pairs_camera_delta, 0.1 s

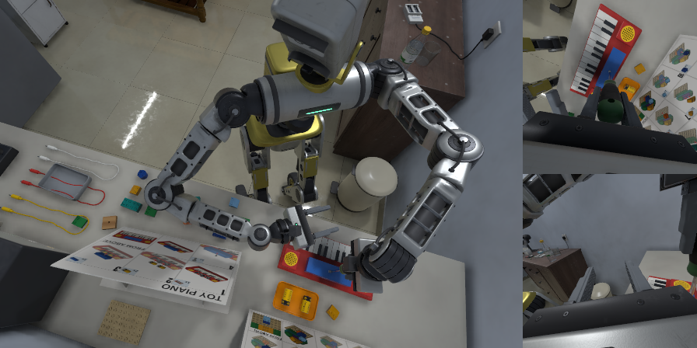R 194 128 744, 96 -20 21, 27 89 -37, 54. L 229 244 676, -6 40 92, -8 91 -40, 33. Base. Camera 937, 6 -40 -92

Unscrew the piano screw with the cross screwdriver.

R: position x=+0 y=+0 z=+0 | L: position x=+1 y=-4 z=-8 rotation rx=-1.2 ry=+8.3 rz=+19.0 grip=-10 | base forward=+0 left=+0 turn_left=+0.0
